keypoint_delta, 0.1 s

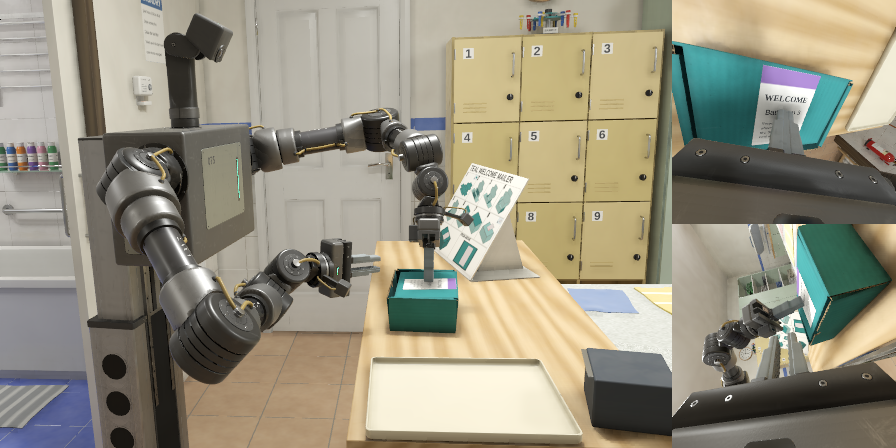R 68 335 1215, 83 9 55, -8 100 -5, 12. L 194 384 1279, -7 93 -37, -16 -38 -91, 0. Base. Camera 472, -1 20 98, 100 3 0

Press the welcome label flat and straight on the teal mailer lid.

R500500500 L489492502499499495501502504 B500500500
